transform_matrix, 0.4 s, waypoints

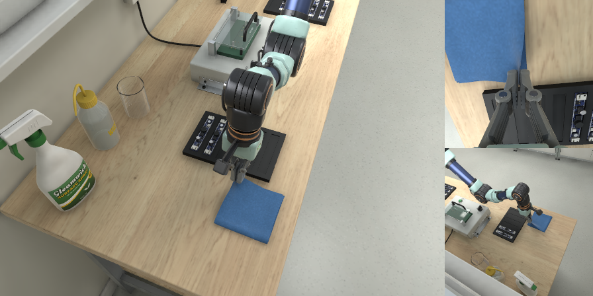R 483 -249 53, 13 -7 -99, -51 -86 0, 2. Base. Camera 875 -313 703, -59 4 -81, 9 100 -1
matrix: 0.854 -0.505 0.126 0.483 -0.500 -0.863 -0.070 -0.249 0.144 -0.004 -0.990 0.053; gripper: 0.002
base: 0.000 0.000 0.000

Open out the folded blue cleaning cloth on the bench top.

matrix: 0.525 -0.837 0.155 0.503 -0.834 -0.542 -0.104 -0.264 0.171 -0.075 -0.982 0.088; gripper: 0.000
